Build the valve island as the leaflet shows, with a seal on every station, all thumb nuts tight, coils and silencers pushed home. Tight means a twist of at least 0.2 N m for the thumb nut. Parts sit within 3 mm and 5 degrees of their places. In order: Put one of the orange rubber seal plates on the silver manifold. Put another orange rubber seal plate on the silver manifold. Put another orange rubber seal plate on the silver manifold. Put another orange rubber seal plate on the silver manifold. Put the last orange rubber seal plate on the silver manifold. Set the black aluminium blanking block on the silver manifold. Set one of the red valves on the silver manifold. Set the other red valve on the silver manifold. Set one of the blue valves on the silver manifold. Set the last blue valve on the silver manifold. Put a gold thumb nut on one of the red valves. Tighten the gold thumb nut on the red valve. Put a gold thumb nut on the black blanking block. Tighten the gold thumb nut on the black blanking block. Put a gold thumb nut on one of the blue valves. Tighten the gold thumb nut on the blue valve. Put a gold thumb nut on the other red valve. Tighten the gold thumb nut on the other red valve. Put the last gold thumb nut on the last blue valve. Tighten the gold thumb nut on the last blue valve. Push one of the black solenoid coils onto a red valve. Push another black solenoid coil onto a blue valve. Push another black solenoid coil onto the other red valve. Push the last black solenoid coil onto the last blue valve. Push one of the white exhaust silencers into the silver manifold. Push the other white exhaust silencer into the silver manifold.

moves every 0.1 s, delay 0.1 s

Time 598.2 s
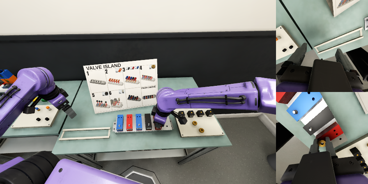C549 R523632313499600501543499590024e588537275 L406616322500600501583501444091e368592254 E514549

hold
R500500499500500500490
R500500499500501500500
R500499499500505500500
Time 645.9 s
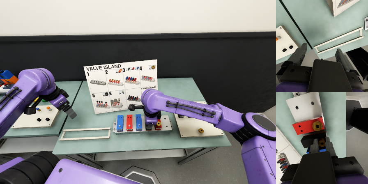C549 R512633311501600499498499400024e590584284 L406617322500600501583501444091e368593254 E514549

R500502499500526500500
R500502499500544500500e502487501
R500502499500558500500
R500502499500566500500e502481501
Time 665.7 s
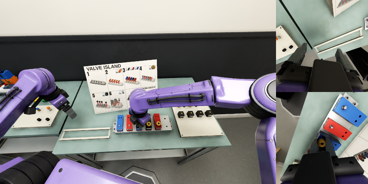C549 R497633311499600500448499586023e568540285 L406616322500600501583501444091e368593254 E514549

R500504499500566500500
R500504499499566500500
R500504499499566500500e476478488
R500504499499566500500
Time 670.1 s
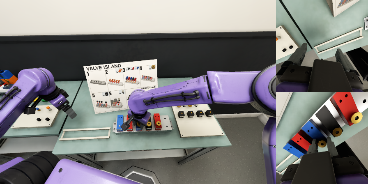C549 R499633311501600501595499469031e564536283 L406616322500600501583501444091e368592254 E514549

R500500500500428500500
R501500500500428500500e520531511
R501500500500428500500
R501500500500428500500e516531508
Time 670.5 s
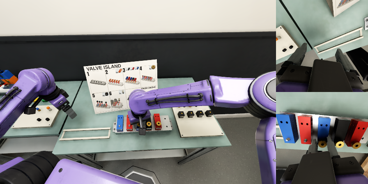C549 R498634312500600501588500547031e571546286 L406616322500600501583501444091e368593254 E514549

R500500501500428500500
R500500500500428500500e512531507
R500501500500428500500
R500501500501428500500e510531505
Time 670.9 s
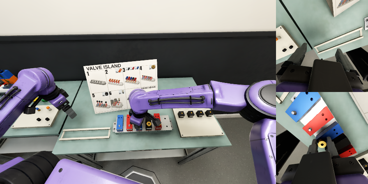C549 R497633312499600500527500596031e575555289 L406616322500600501583501444091e368592254 E514549

R501501500501428500500
R500500500501428500500e508530503
R500500500500428500500
R500500500500428500500e505529501
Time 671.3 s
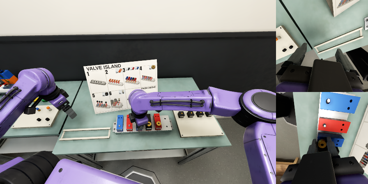C549 R496634311499600500449499586031e578564290 L406617322500600501583501444091e368593254 E514549

R501500500500428500500
R501500500500428500500e503529500
R500500500500428500500 Le500498499
R500501500500428500500e501528499
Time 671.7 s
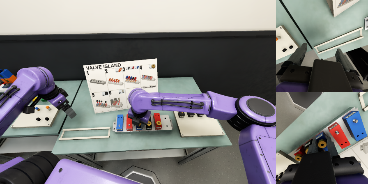C549 R497632310499600499403499523031e579571290 L406615322500600501583501444091e367591255 E514549

R500500500501428500500
R500501499500428500500e499527498
R500501500500428500500
R499500500500428500500e497528497
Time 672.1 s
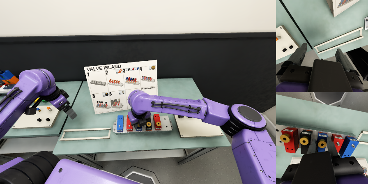C549 R498634309500600499416499446031e579582289 L406617322500600501583501444091e368593254 E514549

R500500500500428500500
R500499499500428500500e496527496
R500500499500429500500
R500500500500439500500
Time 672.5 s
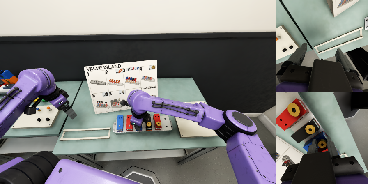C549 R499634310501600499481499402031e578590288 L406617322500600501583501444091e368593254 E514549

R500500500500452500500e497517496
R501500500500470500500
R500500500500484500500
hold
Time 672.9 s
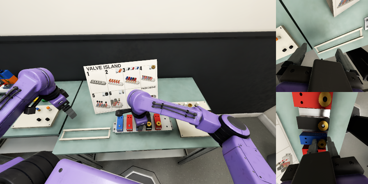C549 R499634310501600500531499405031e577594287 L406617322500600501583501444091e368592254 E514549

R500500500
hold
R500500500500500500469
hold
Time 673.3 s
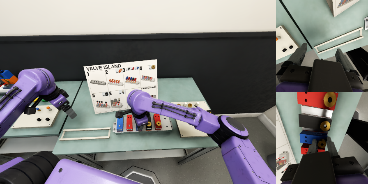C549 R499634310501600500535499406031e577594287 L406617322500600501583501444091e368592254 E514549

hold
hold
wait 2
R500500499500513500500
R500500499500528500500
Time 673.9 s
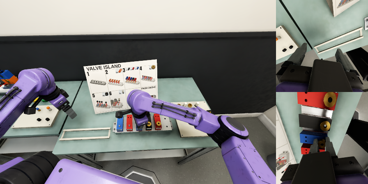C549 R499634310501600500534499406024e577594287 L406617322500600501583501444091e368592254 E514549

R500500500500546500500e504485503
R500500500500558500500
R500500500500566500500e505479504
R500500500500569500500
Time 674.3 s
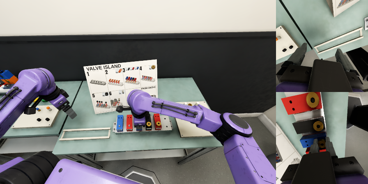C549 R499634310501600499485499401024e578588288 L406617322500600501583501444091e368593254 E514549

R500500500500570500500e504477503
R500500500500571500500
R500500499500571500500e502476502
R500500499500571500500
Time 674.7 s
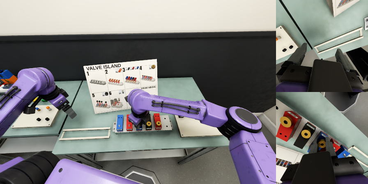C549 R498633310500600499426499433024e579581289 L406616322500600501583501444091e368592254 E514549

R500500499500571500500e500476501
R500500499500570500500
R500500499500570500500e498476501
R500500499500570500500 Le500501500
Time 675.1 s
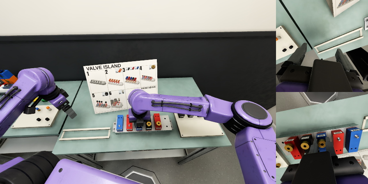C549 R497633310499600499400499506024e579573290 L406616322500600501583501444091e368592254 E514549

R500500499500571500500
R500500499500571500500
R500500499500571500500e493471498
R499500499500571500500
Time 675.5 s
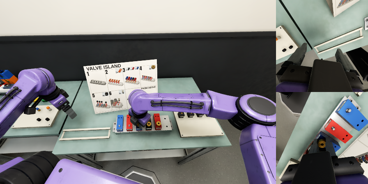C549 R497633311499600501441499581024e578562289 L406616322500600501583501444091e368592254 E514549

R500500500499571500500e492473497
R500500500500571500500e491473497
R500500500500571500500
R500500500500570500500e489473495
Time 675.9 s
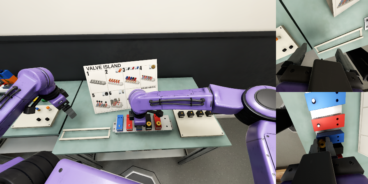C549 R497634312499600501516499599024e575554288 L406616322500600501583501444091e368592254 E514549

R500500500500570500500
R500499500500571500500e486473493
R500499500500571500500
R500499500500571500500e483473491
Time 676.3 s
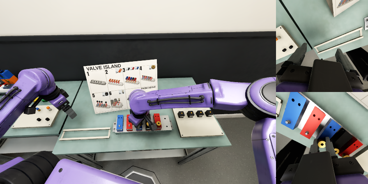C549 R498634312500600501575499566024e572547287 L406616322500600501583501444091e368592254 E514549

R500499500500571500500
R500499500500571500500e480473489
R500499500500571500500
R500499500500570500500e477475486
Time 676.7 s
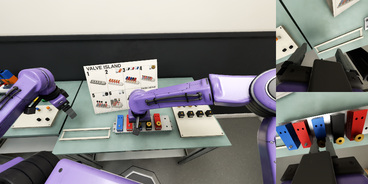C549 R499634312501600501600499493024e566538284 L406616322500600501583501444091e368592254 E514549

R500499500500570500500
R500499500500570500500e474477484
R500499500501571500500
R500499500501569499500e472480483
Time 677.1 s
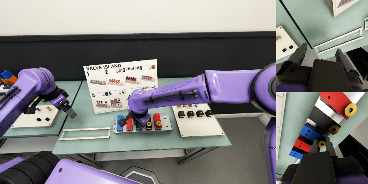C549 R499634311501600499558499418024e556528278 L406616322500600501583501444091e368592254 E514549

R500499500501560499500
R501499500500547500500
R500499500500530500500
hold
